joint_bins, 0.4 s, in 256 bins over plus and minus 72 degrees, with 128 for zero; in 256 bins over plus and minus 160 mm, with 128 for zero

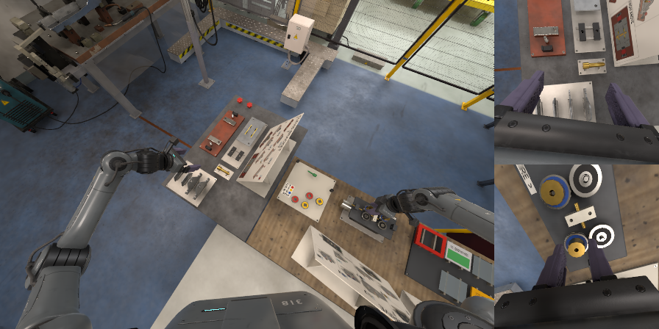R joints 38 83 -90 82 -39 1 45, 259 -621 106, 0 0 -100, -70 72 0, 35. L joints 24 45 -27 99 -66 -25 -128, 524 230 250, 37 -41 -84, -77 -64 -3, 94. Torso joints 683. Camera 216 -4 932, 36 -3 -93, -8 -100 0

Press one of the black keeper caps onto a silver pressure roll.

135 131 134 149 113 105 121 77 128 128 128 128 128 128 128 255 128
